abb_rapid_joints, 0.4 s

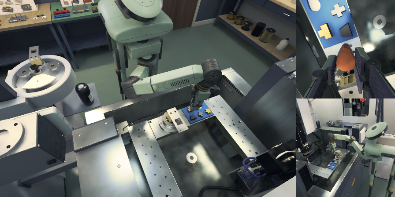R joints 40 113 -62 94 -63 114 -4, 656 93 160, 0 0 -100, 94 -35 0, 29. Torso joints 619. Base. Camera 965 -320 814, -54 25 -80, 39 92 3
MoveAbsJ [40.3,113.1,-61.7,94.0,-62.6,114.3,-3.9], vmax, fine, tool0;
g_MoveTo 28.5;
Set_torso [619.0];
Set_base [0.0,0.0,0.0];

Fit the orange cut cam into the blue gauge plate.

MoveAbsJ [31.4,110.4,-65.7,100.5,-64.1,108.3,-19.9], vmax, fine, tool0;
g_MoveTo 19.6;
Set_torso [620.1];
